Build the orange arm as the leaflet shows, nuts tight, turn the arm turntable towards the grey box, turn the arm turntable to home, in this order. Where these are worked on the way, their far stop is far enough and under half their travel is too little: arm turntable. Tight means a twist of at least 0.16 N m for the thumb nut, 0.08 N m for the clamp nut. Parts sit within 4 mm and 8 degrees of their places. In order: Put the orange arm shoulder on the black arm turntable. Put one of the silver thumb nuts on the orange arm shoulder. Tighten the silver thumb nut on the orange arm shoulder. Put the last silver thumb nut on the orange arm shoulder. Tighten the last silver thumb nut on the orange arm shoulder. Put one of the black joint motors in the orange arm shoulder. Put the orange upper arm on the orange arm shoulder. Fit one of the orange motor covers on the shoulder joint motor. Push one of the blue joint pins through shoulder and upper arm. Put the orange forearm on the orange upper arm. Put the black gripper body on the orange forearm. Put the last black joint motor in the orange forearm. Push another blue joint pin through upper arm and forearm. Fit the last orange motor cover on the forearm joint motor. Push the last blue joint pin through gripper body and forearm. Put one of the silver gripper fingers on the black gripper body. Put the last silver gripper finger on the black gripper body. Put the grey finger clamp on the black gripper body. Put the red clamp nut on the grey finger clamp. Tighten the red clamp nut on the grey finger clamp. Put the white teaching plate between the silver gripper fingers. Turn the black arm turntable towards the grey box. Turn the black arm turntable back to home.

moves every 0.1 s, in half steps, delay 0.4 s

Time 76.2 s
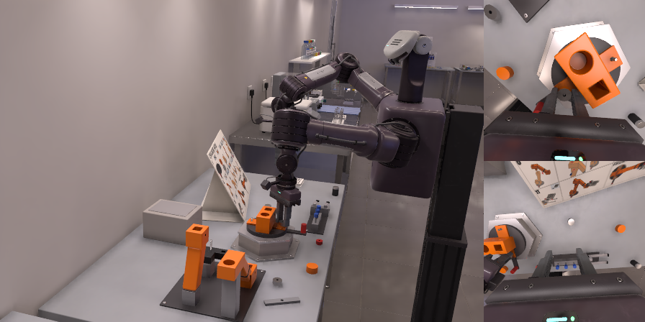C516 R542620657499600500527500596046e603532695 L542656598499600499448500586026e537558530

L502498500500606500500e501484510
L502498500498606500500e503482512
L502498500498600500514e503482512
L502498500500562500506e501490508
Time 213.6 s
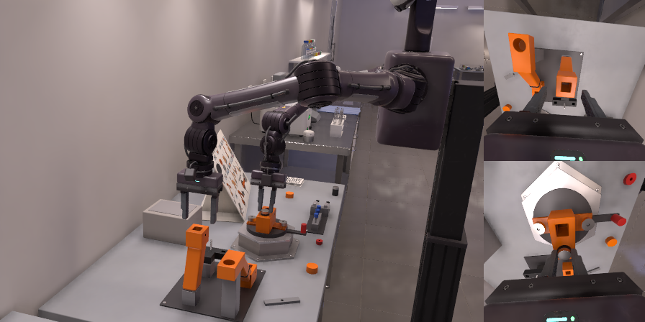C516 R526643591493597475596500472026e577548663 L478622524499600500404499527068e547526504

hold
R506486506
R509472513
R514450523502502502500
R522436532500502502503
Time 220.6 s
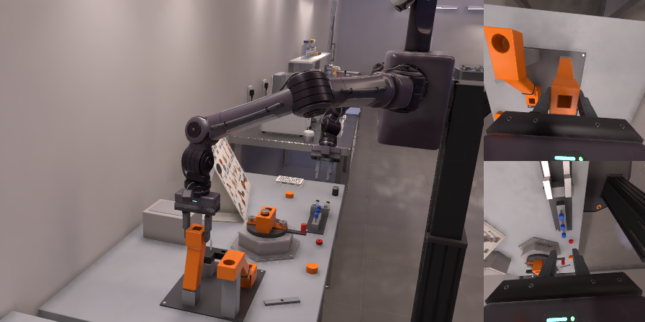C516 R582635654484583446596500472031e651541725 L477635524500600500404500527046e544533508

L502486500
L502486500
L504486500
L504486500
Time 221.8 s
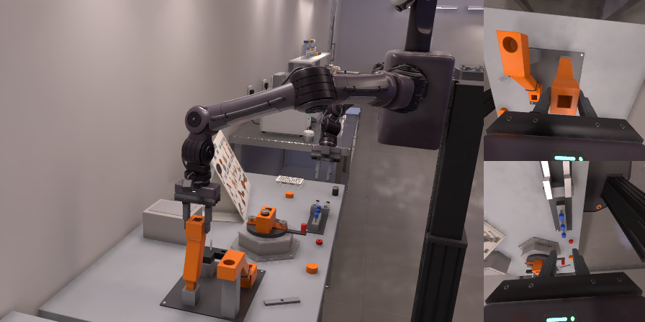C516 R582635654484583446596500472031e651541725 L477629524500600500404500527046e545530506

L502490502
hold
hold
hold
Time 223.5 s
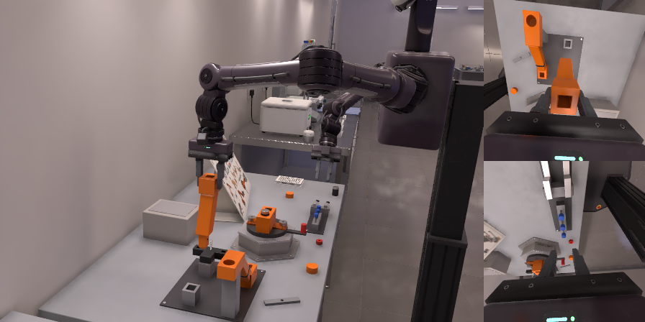C516 R582635654484583446596500472031e651541725 L485604543500600500404500527046e547518505

L548488584e483488541
L550490582e485484547
L550492580e488476553
L554494578e488482553
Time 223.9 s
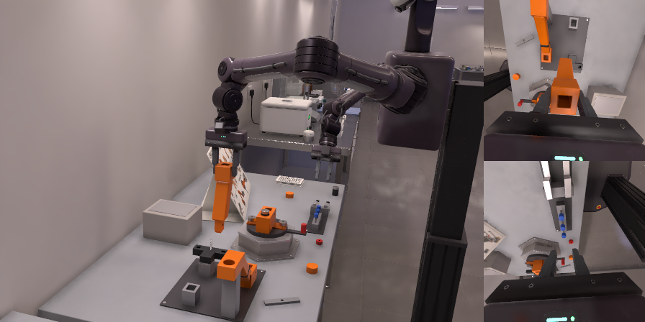C516 R582635654484583446596500472031e652541725 L495601562500600499404500527046e546513511

L561494577e486492551
L565498573e486498551
L565502571e488496553
L565502571e495484562
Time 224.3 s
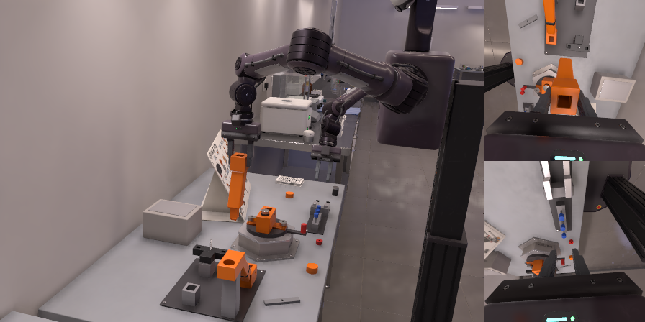C516 R582635654484583446596500472031e651541725 L505600581500600499404500527046e543509520

L563504567e497484564
L560508559e496496558
L553512548
L532524528
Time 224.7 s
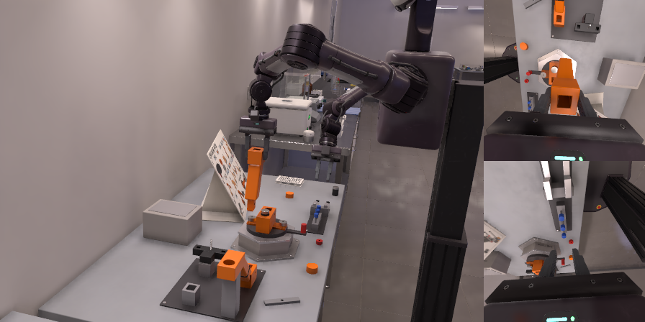C516 R582635654484583446596500472031e651541725 L519599598500600499404500527046e540507530

L511530509
L502520498
hold
hold
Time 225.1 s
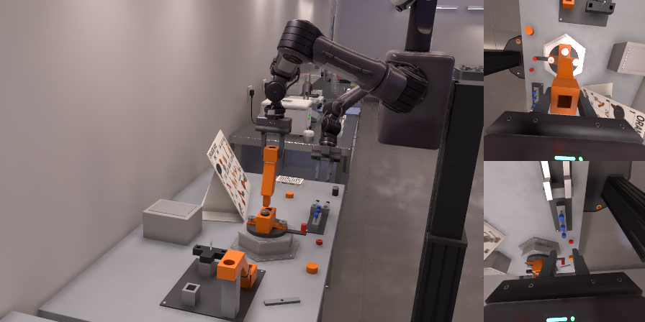C516 R582635654484583446596500472031e651541725 L532602612500600499404500527046e539506543

hold
hold
hold
L500498496
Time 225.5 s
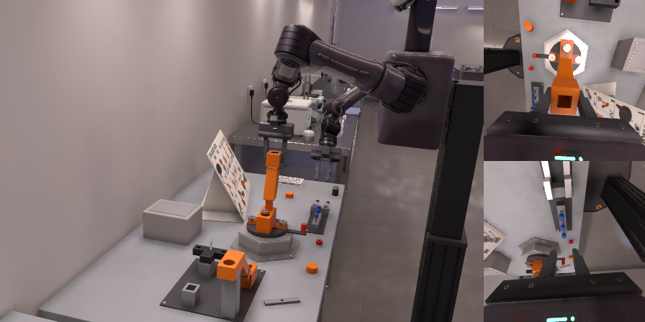C516 R582635654484583446596500472031e651541725 L533606614500600499404500527046e538508545

L498500494
hold
hold
L502498496
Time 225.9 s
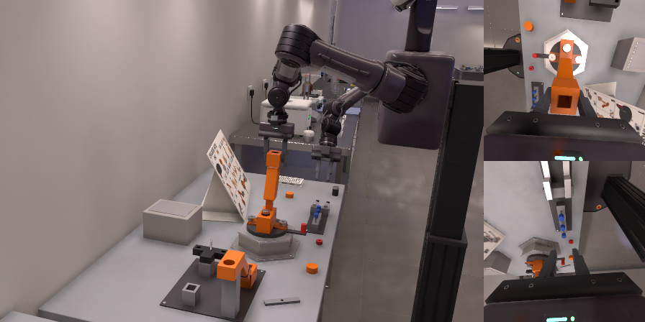C516 R582635654484583446596500472031e652541725 L533606614499600499404500527046e538508545

hold
hold
L500498494
L500500494502500498500
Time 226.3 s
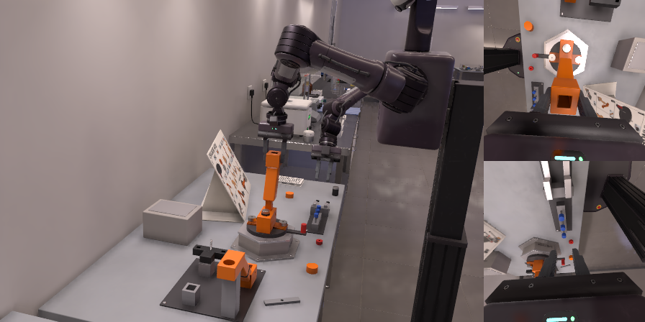C516 R582635654484583446596500472031e651541725 L532606614500600500404500527046e538508544

L501502492
L501504492
L501504492502500498500
L502506494
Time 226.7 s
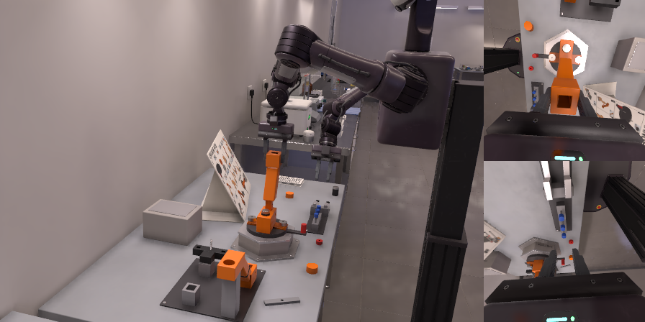C516 R582635654484583446596500472031e651541725 L533606613500600500404500527046e538508544

L502506494
L502506496
L502508496
L502508496
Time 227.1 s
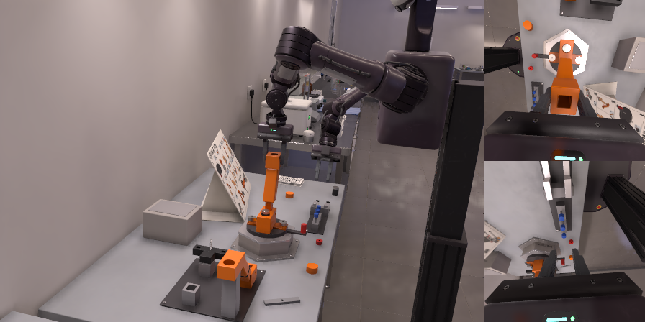C516 R582635654484583446596500472031e651541725 L532608613501600502404500527046e538509542

L502506496
L502506496
L502508496
L502508496
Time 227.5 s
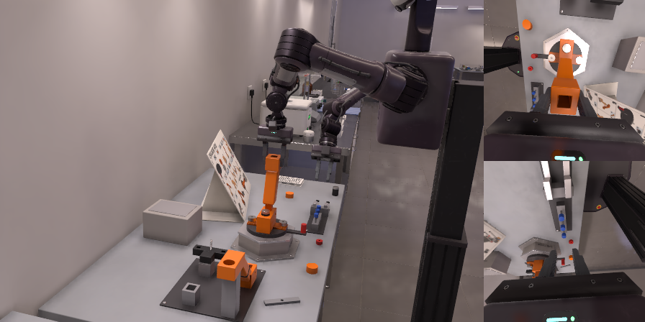C516 R582635654484583446596500472031e651541725 L532610612501600502404500527046e538510542

L502508496
L502506496
L502506496
L502508496
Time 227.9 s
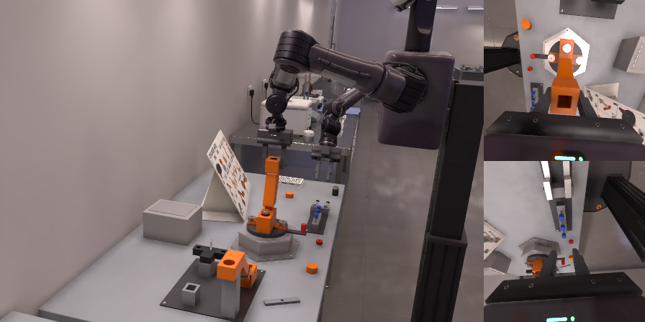C516 R582635654484583446596500472031e651541725 L532612612501600502404500527046e537512542

L502508496
L504506496
L504506496
L502508496
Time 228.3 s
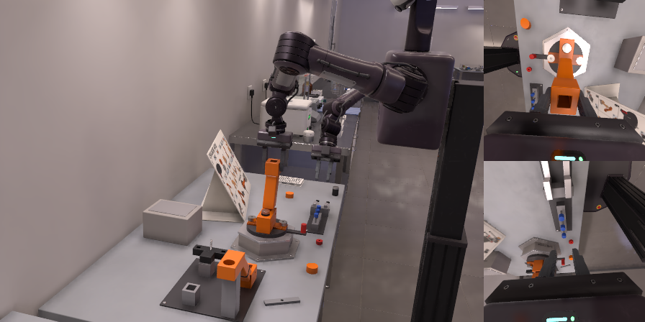C516 R582635654484583446596500472031e652541725 L532614612501600502404500527046e537513543

L500498496
L502498496
hold
hold
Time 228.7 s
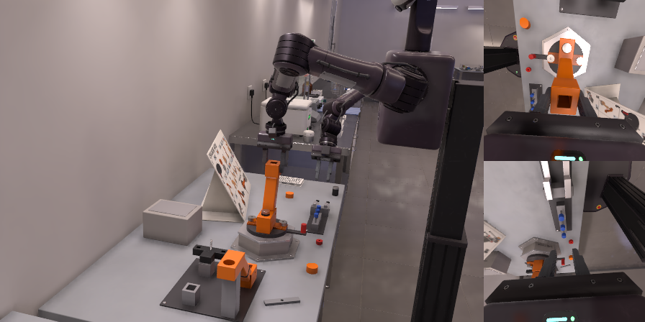C516 R582635654484583446596500472031e651541725 L532615612500600502404500527046e537513543

hold
hold
hold
L502504496
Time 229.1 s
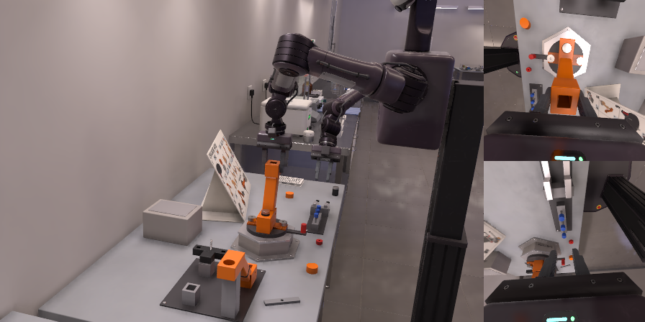C516 R582635654484583446596500472031e651541725 L532615612501600502404500527046e537513543

L502508496
L502510496
hold
hold
